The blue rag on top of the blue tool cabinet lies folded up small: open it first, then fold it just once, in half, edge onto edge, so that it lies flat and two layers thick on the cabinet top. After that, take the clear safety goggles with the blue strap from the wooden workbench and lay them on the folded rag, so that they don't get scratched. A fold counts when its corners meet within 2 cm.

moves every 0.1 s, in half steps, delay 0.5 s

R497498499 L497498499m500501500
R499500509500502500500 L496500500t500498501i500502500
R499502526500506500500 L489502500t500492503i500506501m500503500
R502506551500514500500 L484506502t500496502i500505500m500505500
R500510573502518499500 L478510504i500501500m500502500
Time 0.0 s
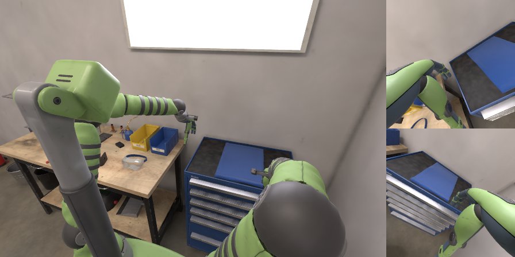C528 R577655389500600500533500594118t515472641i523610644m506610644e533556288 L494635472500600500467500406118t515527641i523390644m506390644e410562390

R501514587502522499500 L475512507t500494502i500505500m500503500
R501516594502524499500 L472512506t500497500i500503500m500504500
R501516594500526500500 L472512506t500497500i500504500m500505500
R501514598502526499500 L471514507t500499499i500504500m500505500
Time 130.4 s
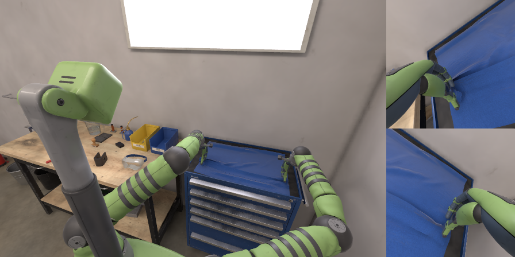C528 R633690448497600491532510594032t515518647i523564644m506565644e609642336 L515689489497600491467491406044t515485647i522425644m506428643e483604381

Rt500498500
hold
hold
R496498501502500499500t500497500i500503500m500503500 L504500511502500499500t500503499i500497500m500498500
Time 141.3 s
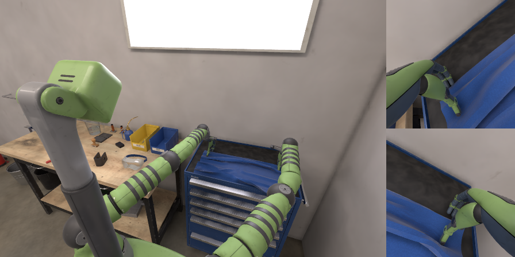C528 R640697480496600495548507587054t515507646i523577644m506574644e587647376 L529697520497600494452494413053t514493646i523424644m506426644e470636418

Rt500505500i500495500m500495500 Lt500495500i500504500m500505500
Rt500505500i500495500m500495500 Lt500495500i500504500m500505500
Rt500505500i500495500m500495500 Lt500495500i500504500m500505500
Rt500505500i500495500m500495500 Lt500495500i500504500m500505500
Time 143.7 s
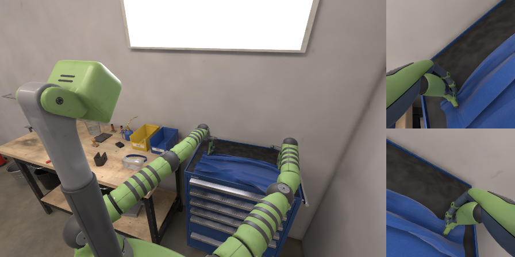C528 R640697480496600493548508587004t515523647i523542643m506542644e586647377 L529697520496600493452492413011t515480647i524453644m506454644e470637419

Rt501532497 Lt502469497i496516491m499509496
Rt501533497i493488494
Lt502469497
R497502499 L496502500i495517491
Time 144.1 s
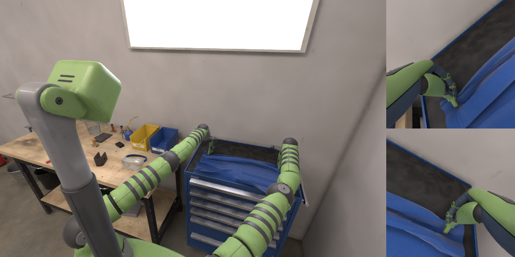C528 R640697479496600493548508587001t515525646i522542642m508541643e586647377 L529697519496600493452492413005t515477647i522458643m506457643e470637419

R498488494 L494488496504500499500e516492485
R495470487503502497500 L491470488
R491446478507500495500e547488444 L488446481507500495500m500509496
R489426470509500495500e552480433 L487424471509502495500t502469497
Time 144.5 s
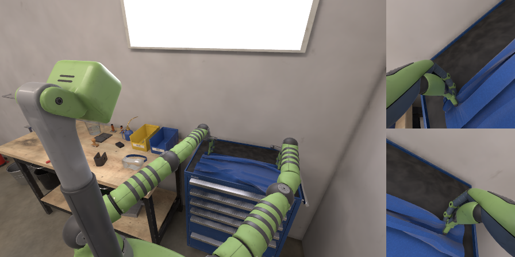C528 R640697479496600493548508587001t516525647i526540642m508541644e586647377 L529697519496600493452492413002t515475646i522458643m506458642e469637419

R487422471509500495500 L488424468509502495500
R488432475507500497500 L488434475507500497500i494517491
R492456484 L490458485
R495476491 Lt502468497
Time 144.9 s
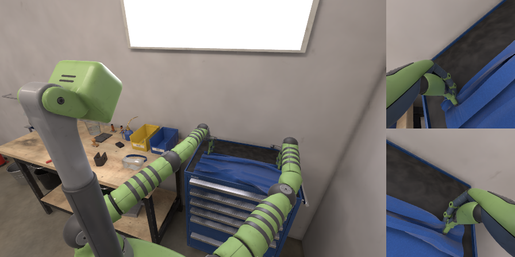C528 R640694478497600494549507587001t516525647i526540642m508541644e590645373 L528694519497600494452493413001t515475647i523458643m506458643e473633415

hold
hold
hold
hold
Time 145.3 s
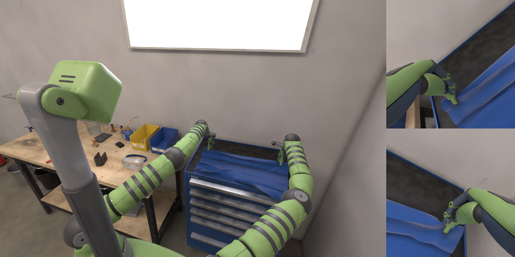C528 R638683475499600498548502587001t516525647i526540642m508541644e596641364 L527683515499600498451498413001t515475647i523458644m507458643e477622406

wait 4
R496480495501500497500 L495482493502500499500
R494458489 L494462489
R492424484505500496500 L491428482505500496500
R490396478506500498500e503458480 L488402475505500496500
R488376475507500497500e502450478 L487380471507500495500
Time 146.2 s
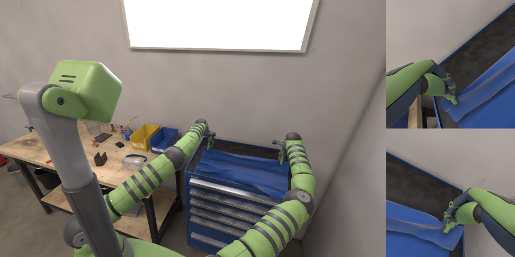C528 R638682474499600499549502587001t516525647i526540642m508541644e596641363 L527682515499600499451498413001t515474647i523458644m507458643e477622406

R489364470507500497500e500446477 L487370466507500497500
R488362468507500495500e496436478 L485368465507500497500
R485360465507500495500e495436476 L485366461507500497500
R483360461509500495500e496436472 L482368458509500495500
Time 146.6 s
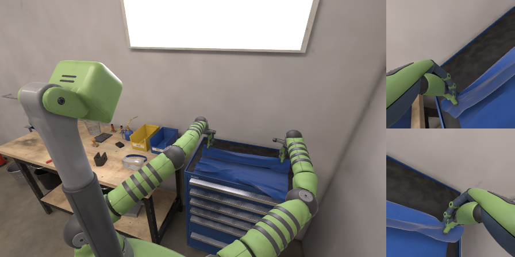C528 R638673473500600500548499587001t516525647i526540642m508541644e597636360 L526673513500600500451500413001t515474647i523458644m507458643e477616402

R481362456509500495500m497490494e496440467 L480368454509500495500
R480364448509500495500e498440460 L478372446509500495500
R478366442509500495500e497440458 L478372442509500495500
R477368438509500495500e497442452 L476376436509500496500
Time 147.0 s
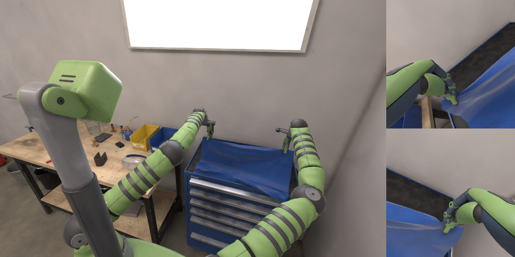C528 R637652468502600504549495587001t516525647i526540642m508541644e597626356 L525653508502600505451505413001t515474647i523458644m507458643e476605395

R473372433509500495500e497444448 L474378433509500496500
R473376429509500495500i493488493e496444446 L471382430509500496500
R470378426509500496500e495446442 L470384426509500495500
R469386420509500496500e497450435 L467392418509500495500
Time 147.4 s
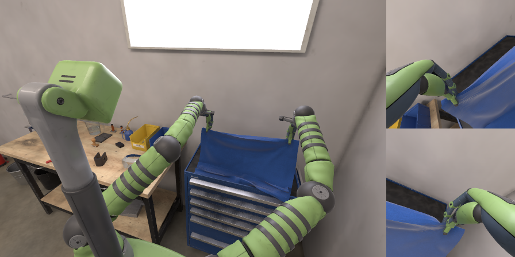C528 R634630461505599509548489587000t514526647i526540642m505541644e597616349 L522632500505599509452511413001t515474647i523458644m507458643e474594385

R467396412509500495500e499456425 L467400412509500495500
R464418400509500495500e505466406 L464422400509500495500
R461440393509500495500e510478391 L461444393507500497500
R459462387507500495500e513490382 L459466387507500497500
